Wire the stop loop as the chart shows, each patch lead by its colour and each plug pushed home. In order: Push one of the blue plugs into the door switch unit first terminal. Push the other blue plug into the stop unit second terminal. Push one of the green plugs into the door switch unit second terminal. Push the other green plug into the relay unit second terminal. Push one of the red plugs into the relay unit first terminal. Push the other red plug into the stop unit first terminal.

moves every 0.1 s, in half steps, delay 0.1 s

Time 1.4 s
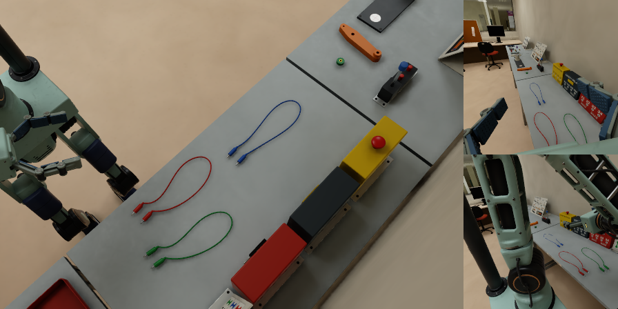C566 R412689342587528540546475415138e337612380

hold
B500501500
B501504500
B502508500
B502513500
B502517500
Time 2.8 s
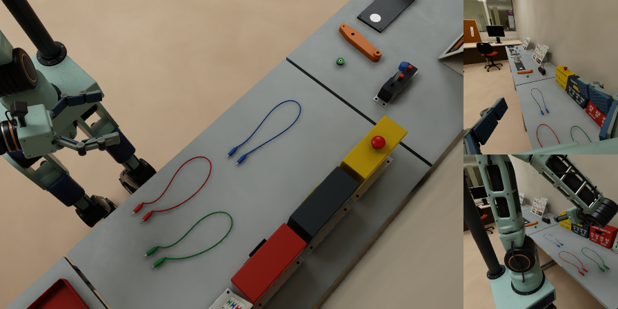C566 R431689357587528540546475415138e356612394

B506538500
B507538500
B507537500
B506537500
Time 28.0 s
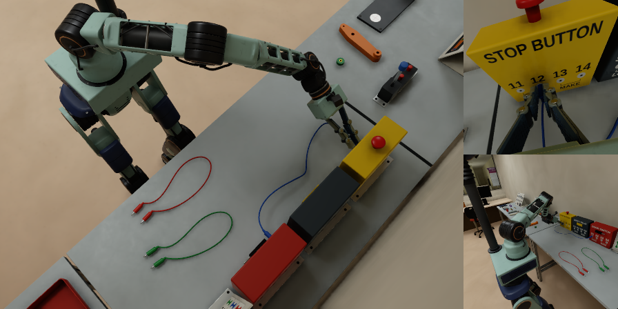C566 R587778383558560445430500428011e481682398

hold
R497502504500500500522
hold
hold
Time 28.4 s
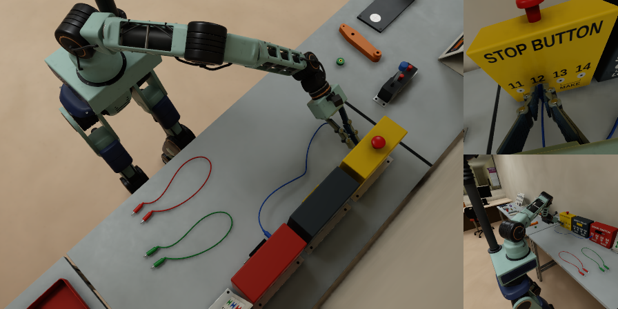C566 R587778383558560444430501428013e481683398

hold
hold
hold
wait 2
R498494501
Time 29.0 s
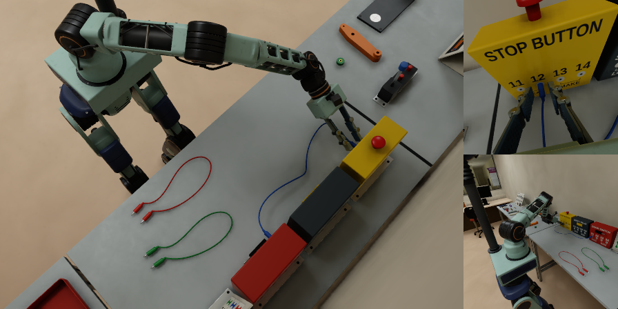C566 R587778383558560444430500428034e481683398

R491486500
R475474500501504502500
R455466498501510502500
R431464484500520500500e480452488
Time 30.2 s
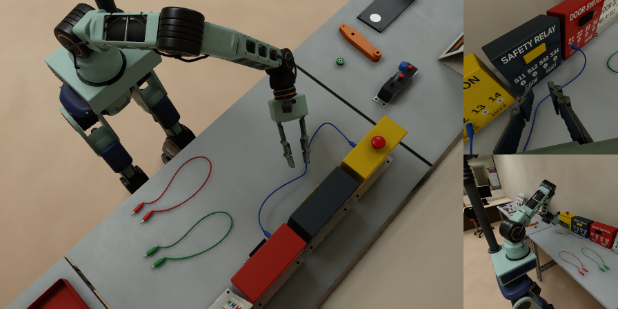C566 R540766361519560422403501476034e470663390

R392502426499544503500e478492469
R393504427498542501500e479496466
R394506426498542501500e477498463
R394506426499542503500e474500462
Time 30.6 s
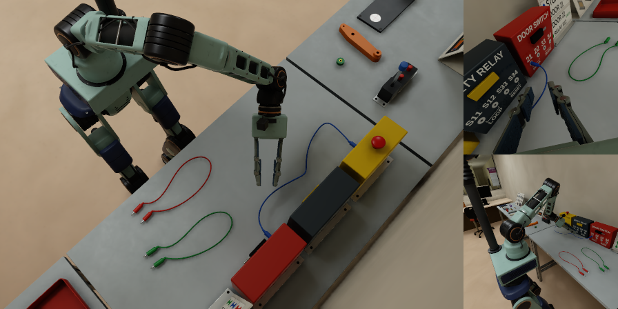C566 R517767346495560420400501507034e465661383

R395508428499540503500e471502461
R395510428498540501500e470504459
R397510427500540500500e470504459
R400512428500540500500e469510458
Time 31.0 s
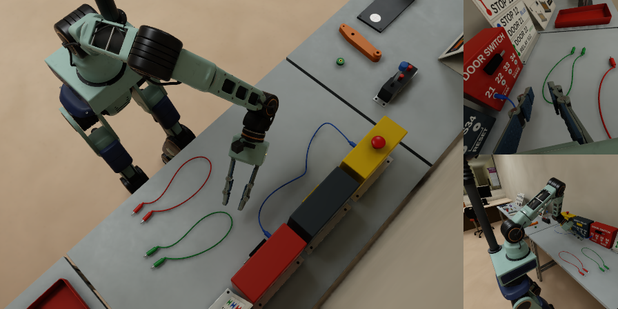C566 R494769330471559425407500536034e459661374

R398516429500540500500e467514457
R399518431501538502500e467518457
R400520428499538503500e467522457
R401526430498536501500e466528455
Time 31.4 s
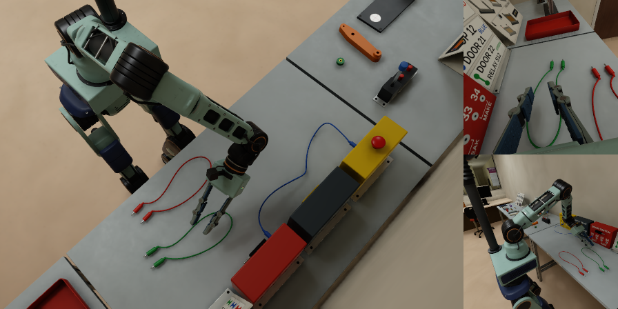C566 R472772315450559437422499562034e451663365

R405530434500532500500e467530457
R417534439500526500500e470532462
R432536449500518500500e475532468
R453530465498510501500
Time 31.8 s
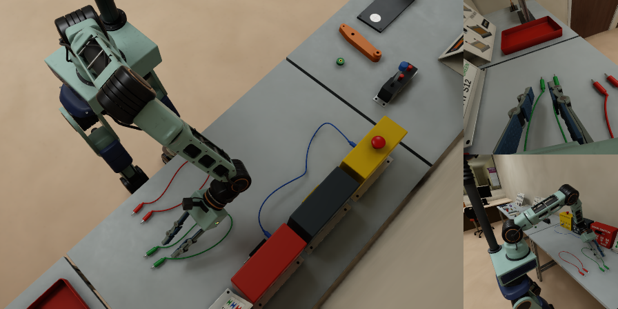C566 R452779301437559450438499578034e444670356

R472520479
R489510492
hold
hold
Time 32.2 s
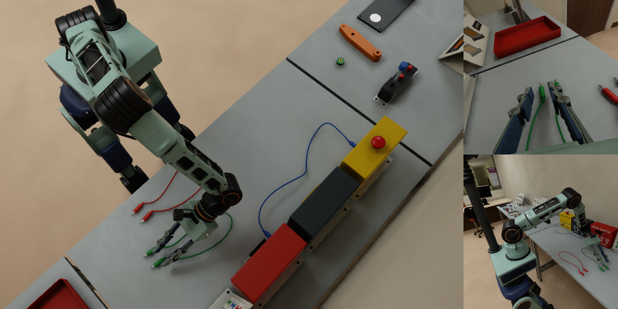C566 R447783297435559452440499580034e442674353

R500500500
R500502500
R498508497
R496516493
R492526491501500497500
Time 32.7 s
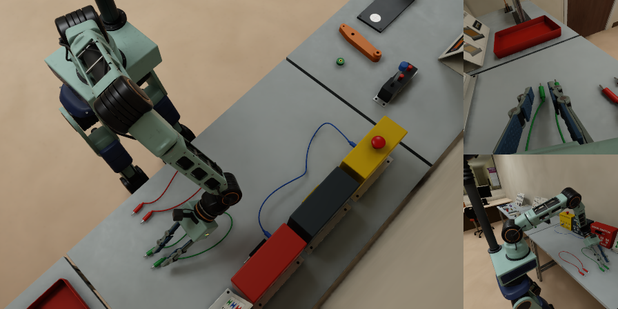C566 R447784297435559451440500580034e442674353

R490530490
R492524493
R495516496
R496508497
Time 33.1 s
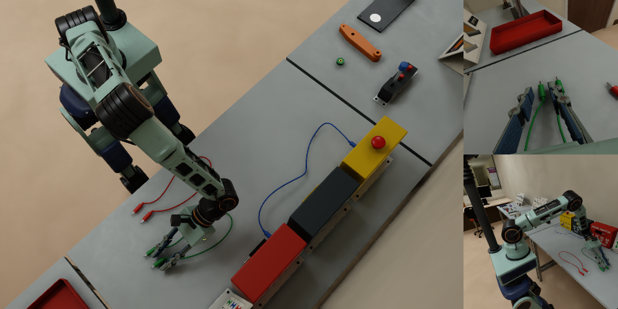C566 R445789295436560452440500580034e441678351

hold
hold
R500500500500500500466
hold
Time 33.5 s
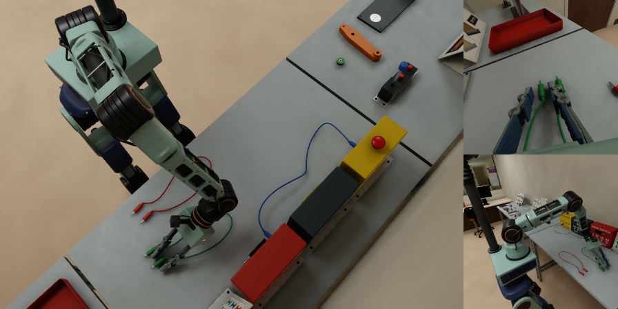C566 R445790294436560452440500580034e442679351

hold
hold
hold
hold
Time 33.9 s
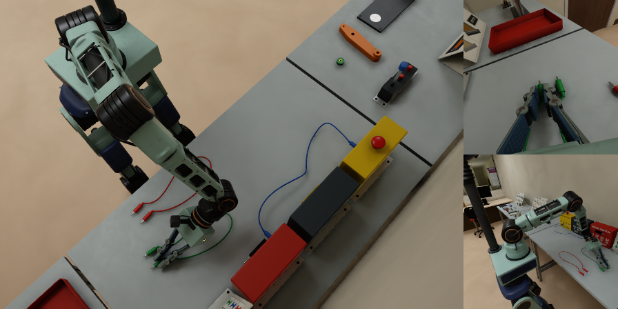C566 R445790294436559452440500580012e442679351

hold
hold
R501488502500498500500
R505472504500494500500
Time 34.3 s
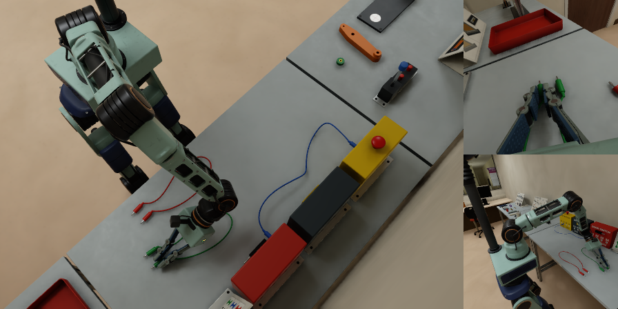C566 R445790294436560452440500580011e442679351

R515454510500484500500e491454512
R527442515500472500500e488436520
R538438522501458502500e490422531
R550442527501446502500e489420538
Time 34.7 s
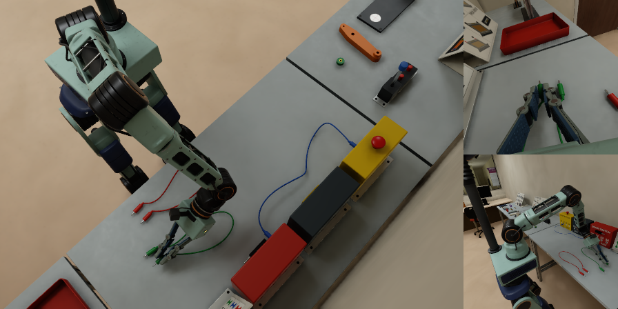C566 R448781296443559444430500572011e440669354

R556456530500440500500e488428539
R559470531500438500500e487442535
R563480531500436500500e488456527
R568488531500436500500e486466519
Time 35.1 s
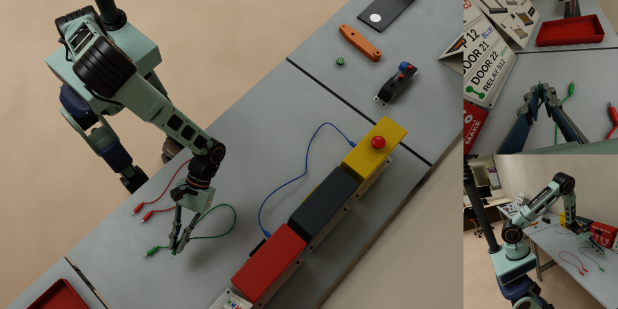C566 R460771303472559424406500535011e437653362

R569496528500436500500e483476510
R570502527500436500500e479484500
R574506525502434499500e475492491
R576510521502436499500e471500482
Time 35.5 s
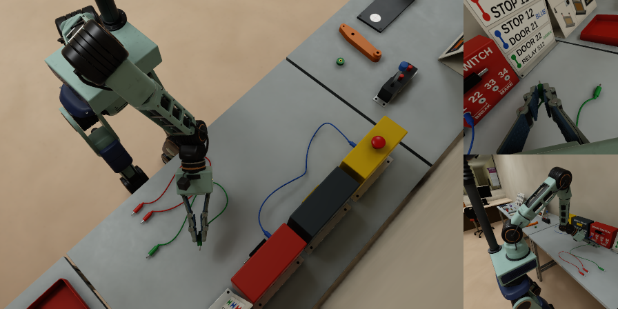C566 R475770309510559420401500487011e434648365

R562512513500450500500e475508480
R549512505500466500500e483512482
R541512500500472500500
R540516503502474499500e453532453
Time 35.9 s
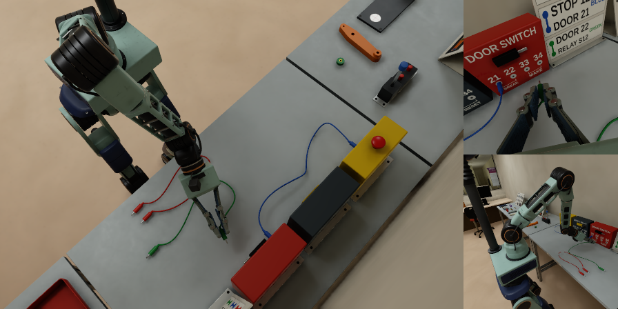C566 R489772313538559429412499452011e430649361

R544520501502474499500e392574409
R554520490502472499500e354620391
R556514482501474497500e370630415
R544508480498484497500e432588456
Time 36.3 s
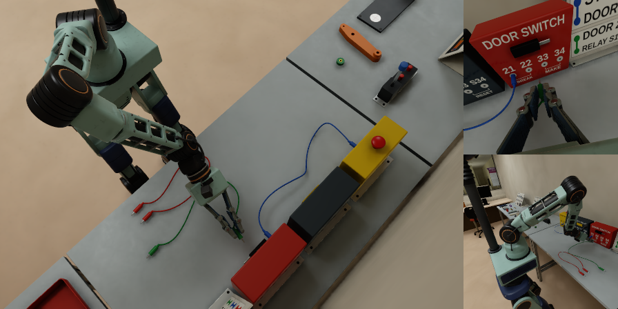C566 R499776313551561439424499436011e412663346

R528508484498492497500
R514506492
hold
hold
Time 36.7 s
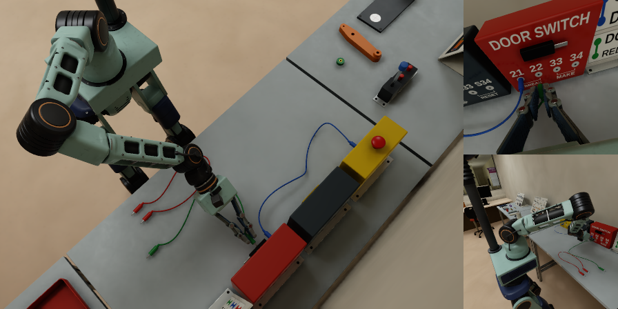C566 R506778309557559443429500430011e404675340

hold
R503500494
R510498485499500498500
R516498480
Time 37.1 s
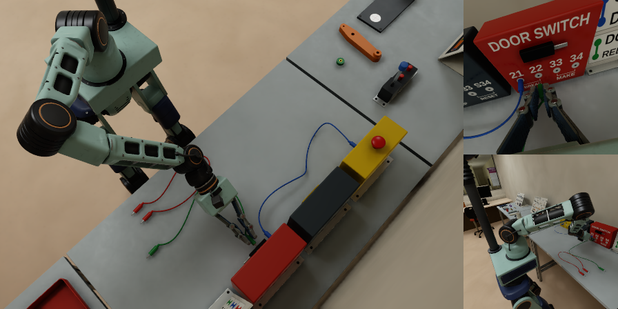C566 R506778308557559442429500430011e404675340

R519498480
R518500483
R514500483
R514498483
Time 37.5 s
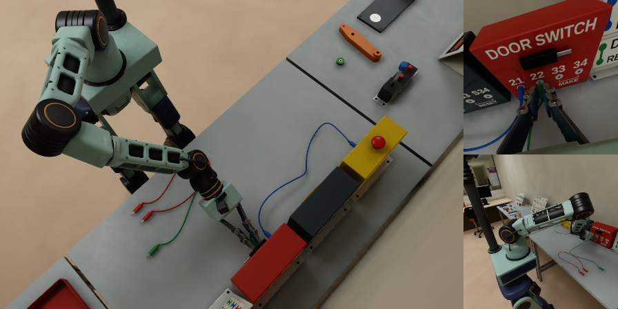C566 R510777305557559443429500430011e406676340

R511498487
R512498484
R512498484
R512498484
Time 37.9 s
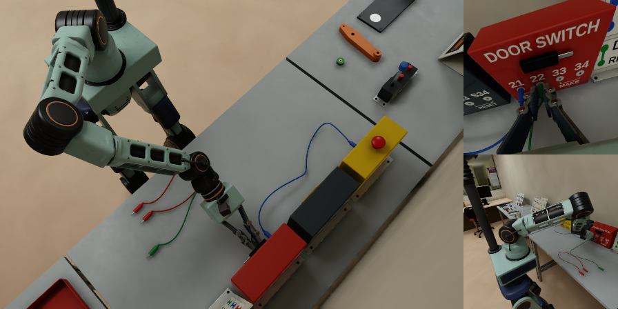C566 R511777304557559443429500429011e407675341

R510496485
R512496484
R514496483
hold
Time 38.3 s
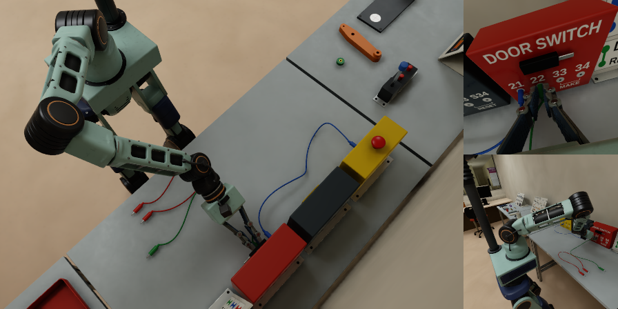C566 R511777304557560443429500430011e408675341

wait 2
R509498488
R503500494
R500500496
R497500499
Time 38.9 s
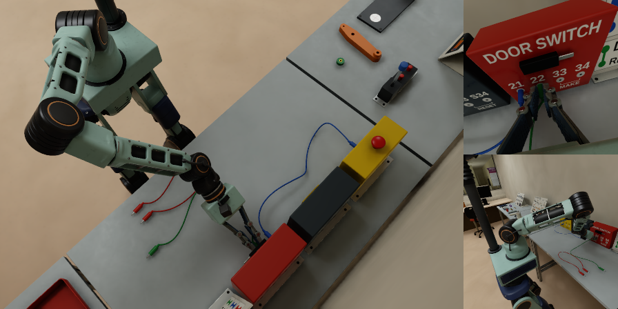C566 R511777304557559443429500430011e408675341

R497500499
hold
hold
R497500499500500500522
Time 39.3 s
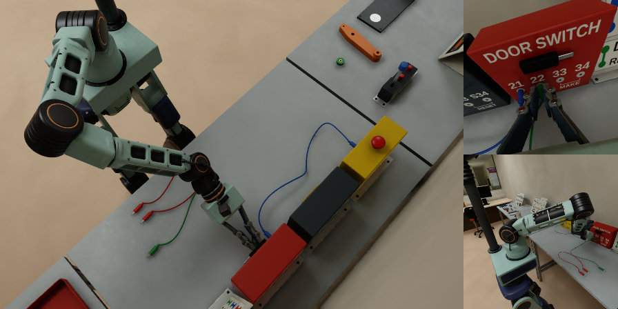C566 R511777304557558443429500429011e407676340

hold
hold
hold
hold
